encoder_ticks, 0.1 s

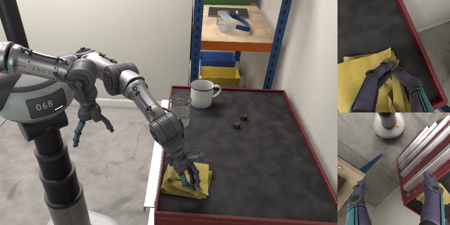R joints 141 -8 48 76 -24 -73 -38, 324 32 1090, 0 0 -100, 0 100 0, 83, tips 0 -50 96, 8 49 97, -8 49 97. L joints 107 -3 8 33 -24 -49 124, 553 174 993, 45 16 -88, 33 -94 0, 0, tips 0 3 98, 8 -4 98, -8 -3 98. Torso joints 350. Camera 891 -208 1573, -62 54 -57, 65 76 1
3657,1957,2595,2911,1773,1218,1610,83,0,-50,96,8,49,97,-8,49,97,3268,2019,2143,2424,1779,1486,3457,0,0,3,98,8,-4,98,-8,-3,98,350

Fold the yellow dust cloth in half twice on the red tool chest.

3657,1957,2595,2911,1773,1218,1610,83,0,-50,96,8,49,97,-8,49,97,3253,2016,2138,2418,1777,1498,3463,0,0,-8,92,8,5,94,-8,7,94,350
